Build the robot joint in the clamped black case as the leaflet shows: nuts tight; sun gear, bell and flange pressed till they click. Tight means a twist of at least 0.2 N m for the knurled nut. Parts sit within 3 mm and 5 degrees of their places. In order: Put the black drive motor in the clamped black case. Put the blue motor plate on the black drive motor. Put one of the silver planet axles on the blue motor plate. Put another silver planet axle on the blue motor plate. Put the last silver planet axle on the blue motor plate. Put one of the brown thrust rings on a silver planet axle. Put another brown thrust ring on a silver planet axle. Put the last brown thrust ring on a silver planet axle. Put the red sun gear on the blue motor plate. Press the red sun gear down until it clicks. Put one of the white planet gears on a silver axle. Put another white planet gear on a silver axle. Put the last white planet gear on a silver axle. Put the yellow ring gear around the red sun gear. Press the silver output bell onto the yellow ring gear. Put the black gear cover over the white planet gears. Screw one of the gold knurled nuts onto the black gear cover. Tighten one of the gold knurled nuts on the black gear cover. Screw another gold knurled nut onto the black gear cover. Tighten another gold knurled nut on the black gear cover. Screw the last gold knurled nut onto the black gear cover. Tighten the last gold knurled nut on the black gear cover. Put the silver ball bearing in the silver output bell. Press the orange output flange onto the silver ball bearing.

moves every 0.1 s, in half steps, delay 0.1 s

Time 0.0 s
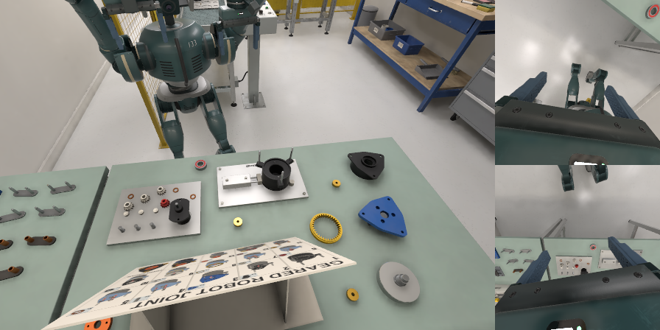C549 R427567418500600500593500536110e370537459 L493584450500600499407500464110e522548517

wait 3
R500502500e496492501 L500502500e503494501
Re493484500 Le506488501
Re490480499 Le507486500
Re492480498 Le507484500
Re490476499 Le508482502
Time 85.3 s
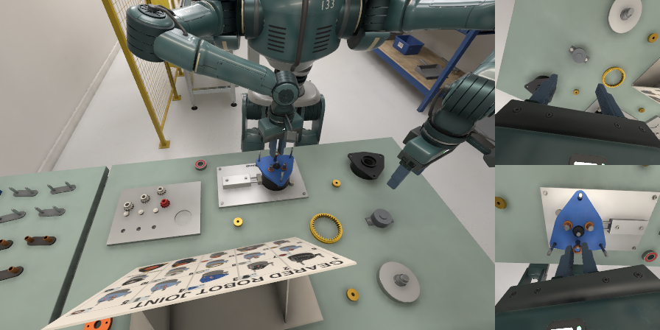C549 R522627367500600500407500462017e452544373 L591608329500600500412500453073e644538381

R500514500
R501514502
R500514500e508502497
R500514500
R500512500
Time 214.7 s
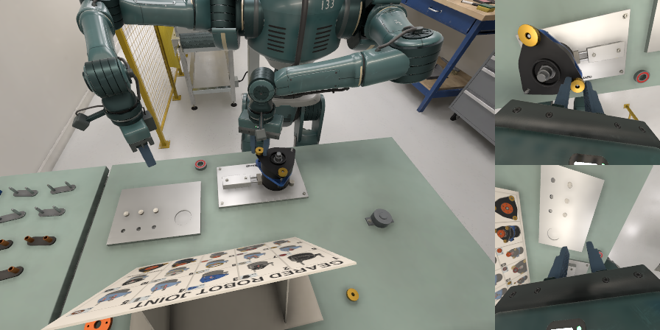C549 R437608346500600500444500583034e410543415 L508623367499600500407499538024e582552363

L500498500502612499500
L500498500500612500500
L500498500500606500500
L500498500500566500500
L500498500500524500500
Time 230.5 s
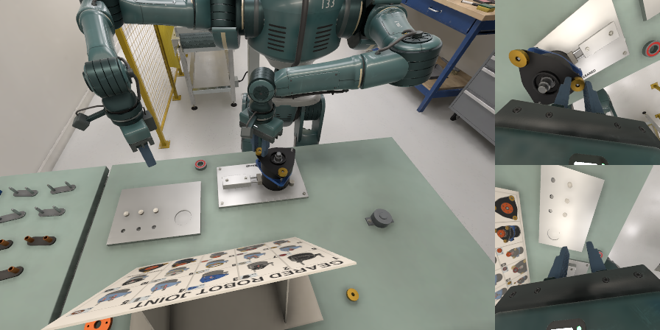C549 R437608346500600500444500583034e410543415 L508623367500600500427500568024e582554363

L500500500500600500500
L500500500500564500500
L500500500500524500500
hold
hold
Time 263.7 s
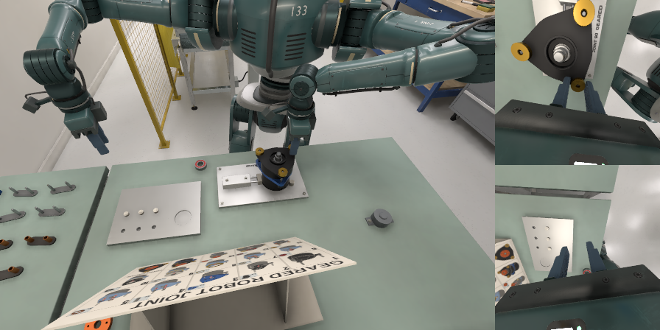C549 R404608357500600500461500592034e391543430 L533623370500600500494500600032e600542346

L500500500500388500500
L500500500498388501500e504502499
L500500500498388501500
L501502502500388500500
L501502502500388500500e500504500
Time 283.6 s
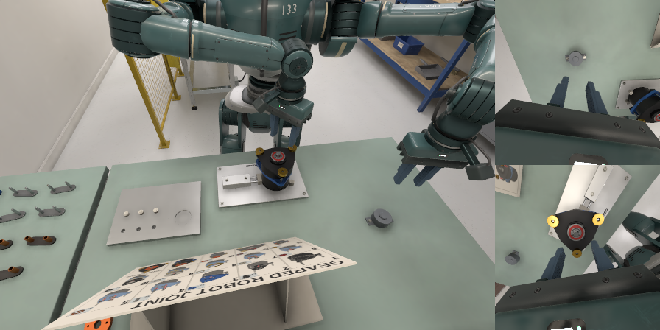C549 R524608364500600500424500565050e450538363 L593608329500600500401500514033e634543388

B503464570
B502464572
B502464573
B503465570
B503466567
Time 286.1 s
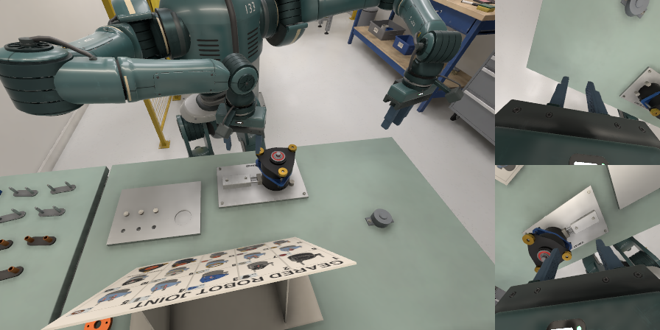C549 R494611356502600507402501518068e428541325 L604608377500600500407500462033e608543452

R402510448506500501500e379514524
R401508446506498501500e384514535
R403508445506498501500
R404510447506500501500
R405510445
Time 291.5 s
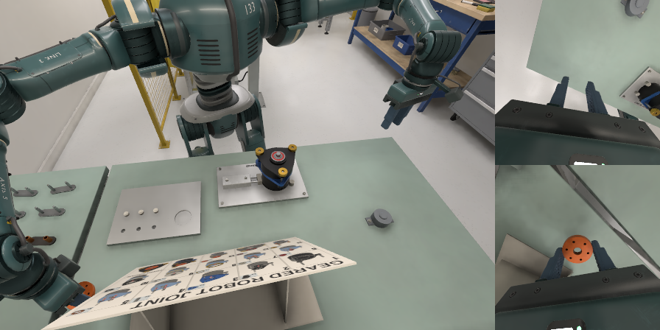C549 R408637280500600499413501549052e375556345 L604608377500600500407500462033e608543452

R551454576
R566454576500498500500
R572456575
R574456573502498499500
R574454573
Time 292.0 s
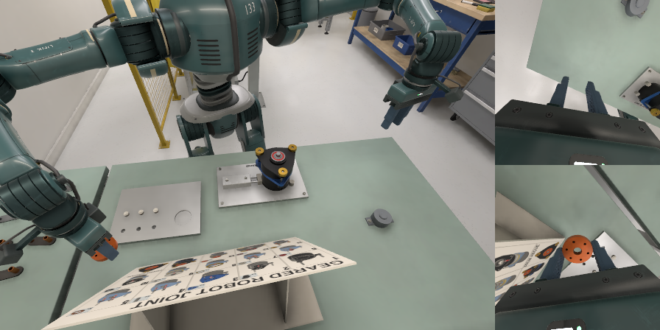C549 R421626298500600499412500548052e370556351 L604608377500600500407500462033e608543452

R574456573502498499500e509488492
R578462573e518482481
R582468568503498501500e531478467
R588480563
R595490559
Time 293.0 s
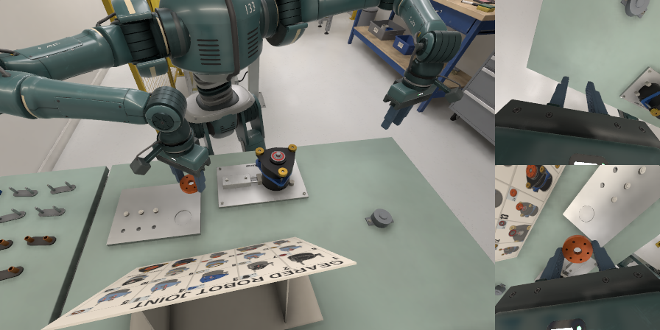C549 R468614332500600500412500547052e394547332 L604608377500600500407500462033e608543452

R601500553e615490466
R600500551502502499500e614492476
R598500552e616492487
R599500554
R600498551
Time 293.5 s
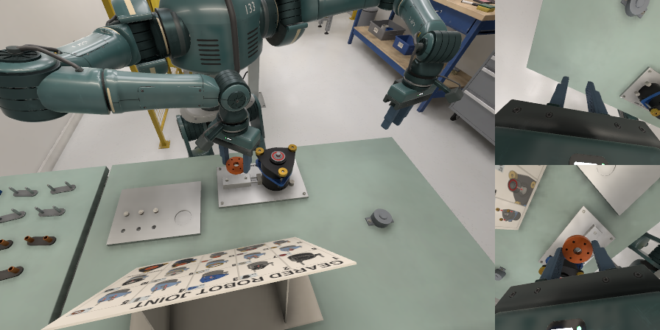C549 R495614347499600500412499548052e425543324 L604608377500600500407500462033e608543452

R600498551
R594502550
R569512538499500498500
R542520523
R517514508
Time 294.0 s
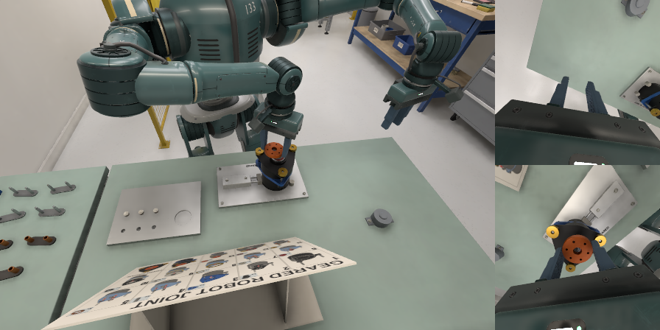C549 R521616360500600500412500548052e456545328 L604608378500600500407500462033e608543452

hold
R499500498
R500500500
hold
R500504500
R499508498500502500500
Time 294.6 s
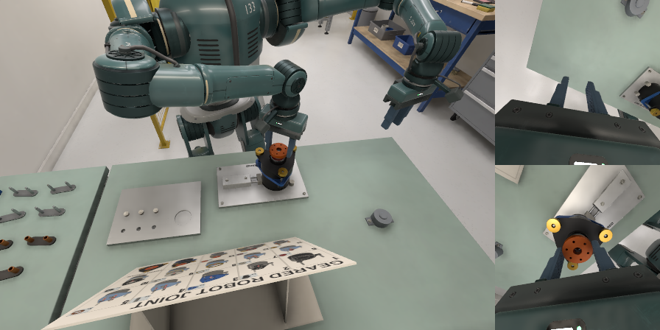C549 R522617361500600500412500548052e456546328 L604608377500600500407500462033e608543452

R499510498
R500510500
R500510500
R500512500
R500510500
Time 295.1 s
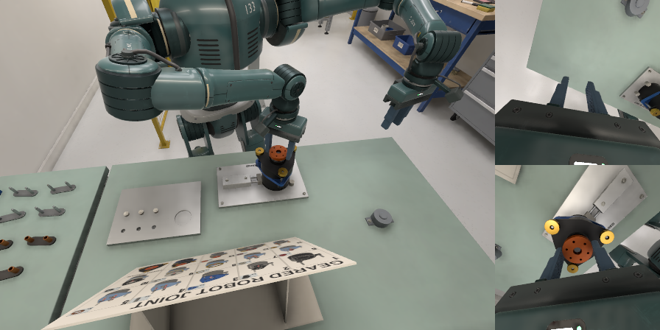C549 R522620361500600500413500549052e456547328 L604608377500600500407500462033e608543452

R500506500
R500504500
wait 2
R500506500
R500510500
R500514500
R500520500
R500522500
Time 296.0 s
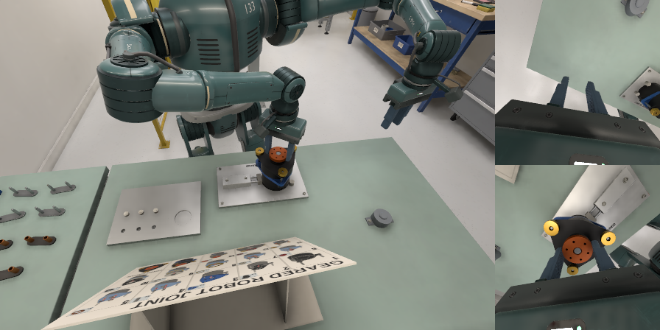C549 R522621361501600500413501549052e457548328 L604608378500600500407500462033e608543452

R500524500
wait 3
R499514498
R499510498
R500504500
R500498500
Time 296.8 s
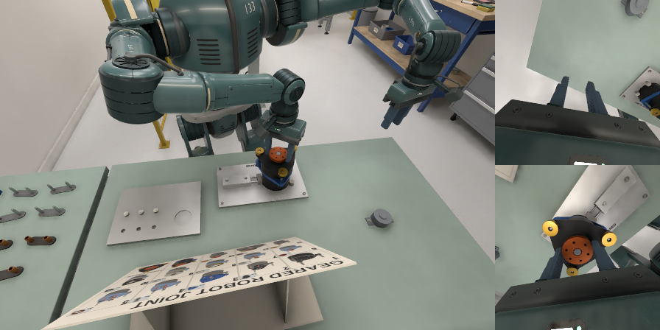C549 R522622361500600500412500548052e457548328 L604608378500600500407500462033e608543452

R500494500
R500492500
hold
hold
R500498500
R500502500500500500510
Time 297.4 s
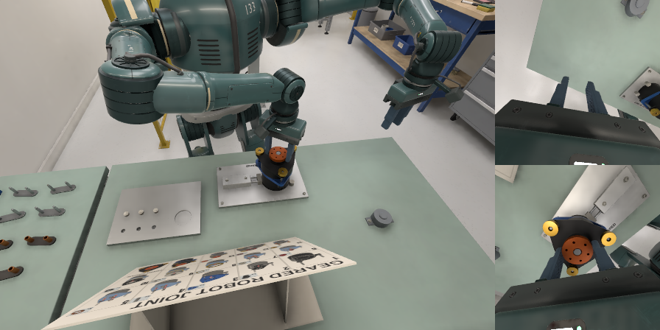C549 R522622361500600500413500549052e457548328 L604608377500600500407500462033e608543452

hold
hold
hold
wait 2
R500492500
R500480500
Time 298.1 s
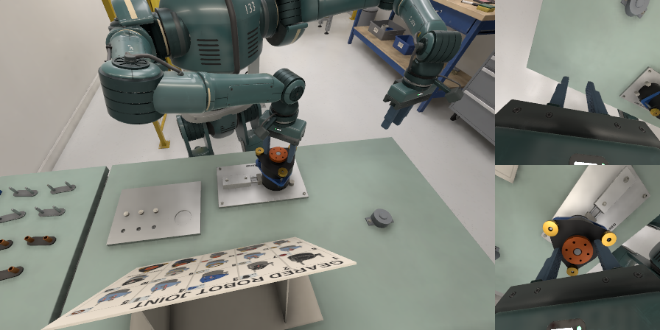C549 R522622361500600500413500549062e457548328 L604608377500600500407500462033e608543452

R494464502
R485456503500500500528
R465452505
R442456510
R424458513e436468490
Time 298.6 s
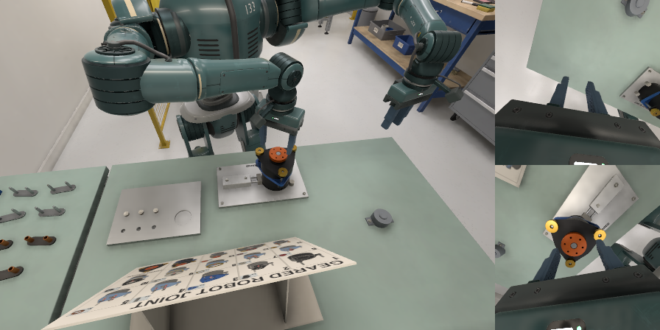C549 R518612362501600500413501549073e452543328 L604608377500600500407500462033e608543452

R415458514e428466493
R412460513
R414462515
R431470512
R454480507
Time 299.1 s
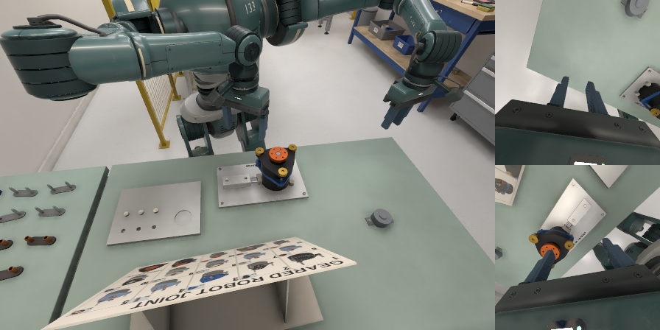C549 R496601365501600500413501549090e433535326 L604608377500600500407500462033e608543452

R476490504
hold
hold
hold
hold
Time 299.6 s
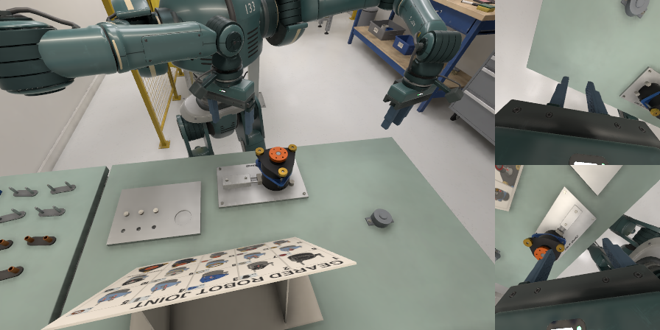C549 R490598366501600500413501549090e427534326 L604608377500600500407500462033e608543452

hold
hold
hold
hold
hold
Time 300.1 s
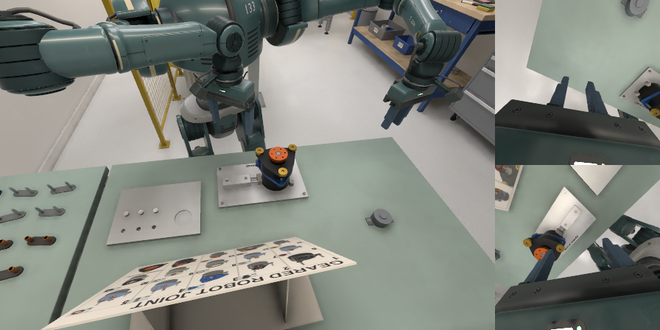C549 R490598366500600500413500549090e427534326 L604608377500600500407500462033e608543452

hold
hold
hold
hold
hold
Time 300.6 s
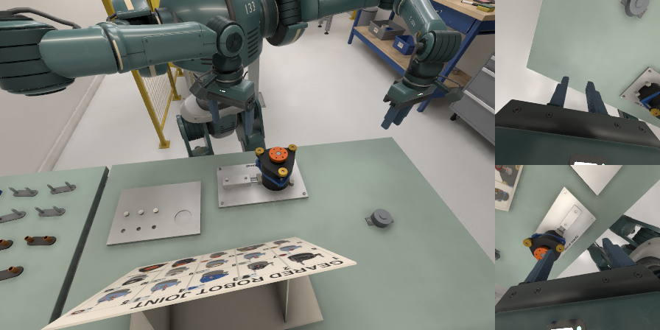C549 R490598366500600500413500549090e427534326 L604608377500600500407500462033e608543452

done
